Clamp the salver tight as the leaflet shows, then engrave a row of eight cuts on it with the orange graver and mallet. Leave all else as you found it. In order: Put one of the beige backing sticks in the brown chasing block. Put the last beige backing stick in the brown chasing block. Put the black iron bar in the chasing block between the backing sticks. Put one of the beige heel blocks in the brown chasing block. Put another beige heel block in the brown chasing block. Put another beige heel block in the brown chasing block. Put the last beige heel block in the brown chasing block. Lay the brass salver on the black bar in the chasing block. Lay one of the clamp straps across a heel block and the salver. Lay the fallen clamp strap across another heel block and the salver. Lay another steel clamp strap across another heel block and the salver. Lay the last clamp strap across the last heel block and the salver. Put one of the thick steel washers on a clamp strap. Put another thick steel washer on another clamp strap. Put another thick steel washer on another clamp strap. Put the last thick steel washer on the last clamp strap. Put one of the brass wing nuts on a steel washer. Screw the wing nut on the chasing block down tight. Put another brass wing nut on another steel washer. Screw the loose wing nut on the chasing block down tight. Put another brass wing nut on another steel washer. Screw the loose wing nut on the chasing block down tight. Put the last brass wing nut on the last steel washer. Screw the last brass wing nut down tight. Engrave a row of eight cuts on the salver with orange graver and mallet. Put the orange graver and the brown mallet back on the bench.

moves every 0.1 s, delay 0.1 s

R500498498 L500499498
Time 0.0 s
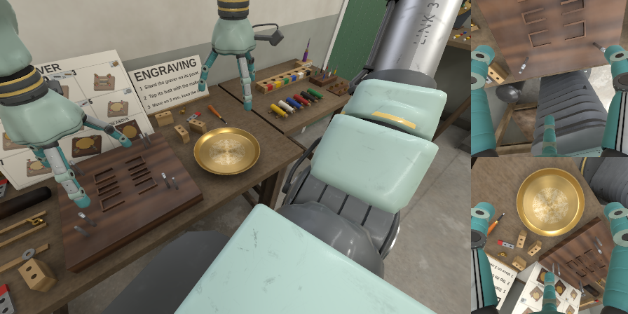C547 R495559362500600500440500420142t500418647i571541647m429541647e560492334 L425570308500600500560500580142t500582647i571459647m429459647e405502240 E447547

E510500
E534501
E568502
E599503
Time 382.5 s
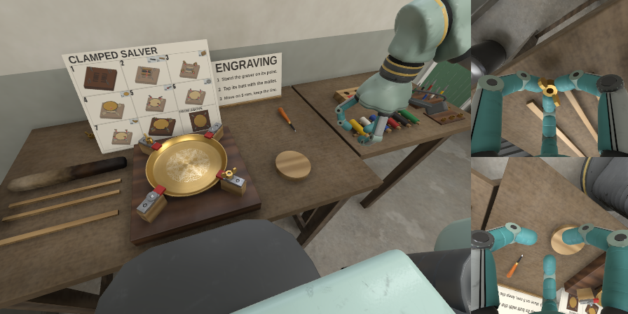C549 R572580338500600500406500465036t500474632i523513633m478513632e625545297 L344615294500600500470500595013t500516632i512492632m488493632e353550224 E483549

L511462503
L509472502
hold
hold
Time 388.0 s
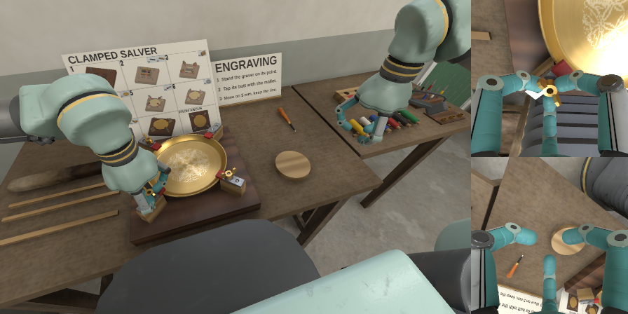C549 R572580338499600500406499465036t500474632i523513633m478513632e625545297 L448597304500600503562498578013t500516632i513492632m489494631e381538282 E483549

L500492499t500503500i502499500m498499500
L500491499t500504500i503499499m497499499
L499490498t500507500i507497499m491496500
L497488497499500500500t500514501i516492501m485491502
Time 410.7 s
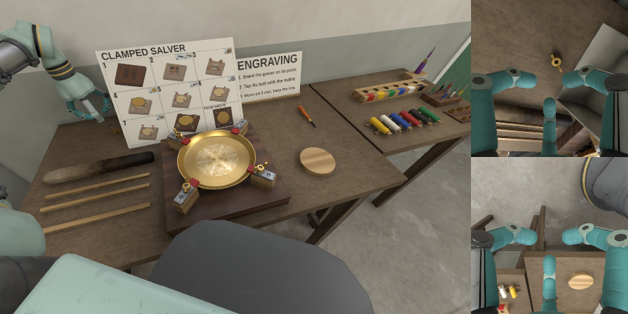C549 R620580278500600500402500522036t500474632i523513633m478513632e641545215 L381604382512599503535493593036t500526633i522487633m477487633e380545310 E516549

L501503501501500500500
hold
hold
hold
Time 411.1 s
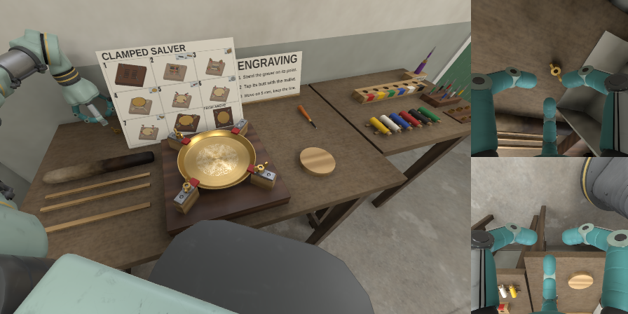C549 R620580278500600500402500522036t500474632i523513633m478513632e641545216 L381606384512599504535492593036t500526633i522487633m477487633e380545311 E516549

hold
hold
L502498499
hold
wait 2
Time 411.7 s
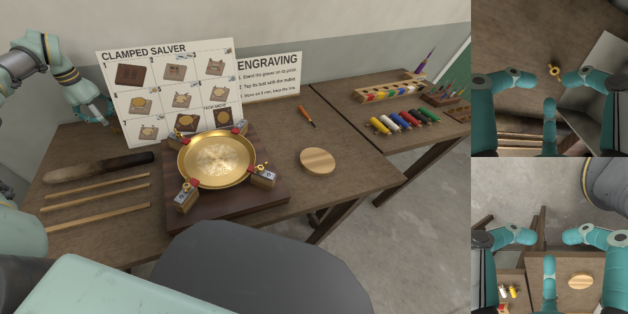C549 R620580278500600500402500522036t500474632i523513633m478513632e641545216 L381606384512599504535492593036t500526633i522487633m477487633e380545311 E516549

hold
L506505499499500501500
L510512500499500502500
L513520500
L512523500499500502500
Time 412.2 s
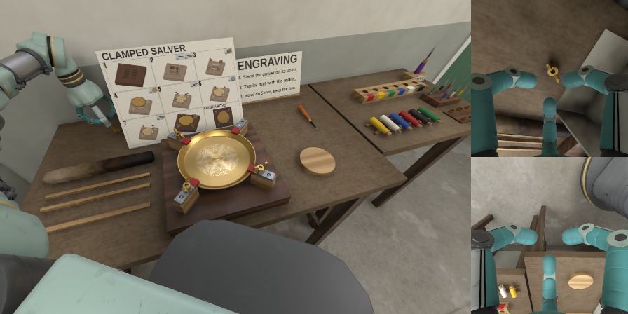C549 R620580278500600500402500522036t500474632i523513633m478513632e641545216 L384609384510599503535494593036t500526633i522487633m477487633e381547312 E516549

L508525499
L504524499500500501500
L502521499
L501516499
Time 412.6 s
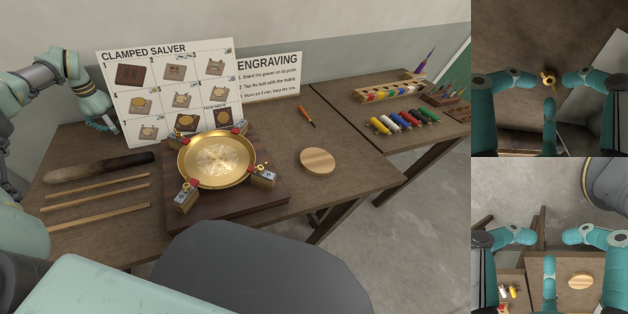C549 R620580278500600500402500522036t500474632i523513633m478513632e641545215 L386618384509600502535495593036t500526633i522487633m477487633e382550312 E516549

hold
hold
hold
L500499499
